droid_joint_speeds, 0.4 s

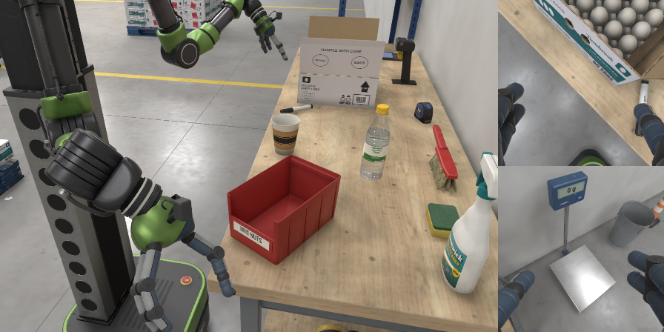R joints 51 11 104 42 -86 58, 513 -620 203, 54 -52 -66, -54 -82 20, 94, tips 0 -56 146, 12 55 147, -12 55 147. L joints 59 13 106 48 -104 81, 427 608 190, 33 28 -90, 65 -76 0, 113, tips 0 64 148, 12 -66 149, -12 -66 149. Torso joints 771. Camera 663 -957 642, -18 83 -53, 98 21 -1

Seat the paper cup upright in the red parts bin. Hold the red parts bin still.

[-0.25, -0.16, 0.16, -0.26, 0.14, -1.19, 0.52, 0.000, 0.033, 0.000, 0.000, -0.034, -0.001, 0.000, -0.034, -0.001, -0.36, -0.43, 0.51, 0.05, -0.08, 0.01, 0.18, 0.000, -0.009, 0.000, 0.000, 0.008, 0.000, 0.000, 0.008, 0.000, 0.000]
